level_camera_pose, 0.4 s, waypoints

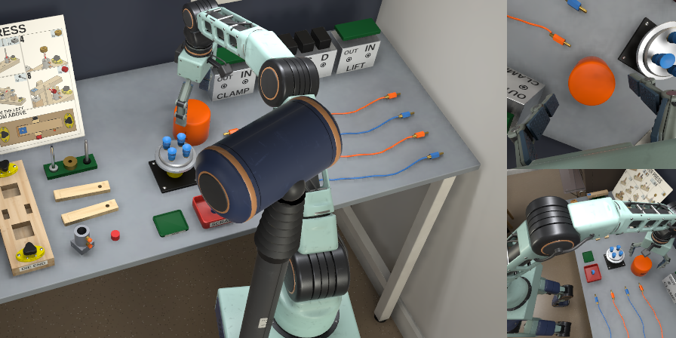R 28 1476 1451, 0 100 0, -37 0 -93, 126. Base. Camera 2427, 9 76 65, 99 -12 0
R507869613500600500463500407126 B500500500

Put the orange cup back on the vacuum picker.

R507873613500600500463500407112
